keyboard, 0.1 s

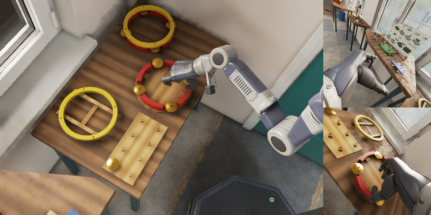R 131 1059 567, -1 100 1, -99 -1 12, 31, tips 16 15 107, 16 78 108, 6 44 74, -10 40 66, -21 39 60. L 31 808 -39, -65 50 57, 68 5 74, 96, tips 15 12 123, 21 -106 124, 4 -106 125, -13 -107 122, -28 -104 102. Base. Camera 1122, 6 91 42, 100 -7 0

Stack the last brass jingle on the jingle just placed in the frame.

R> a14 s17
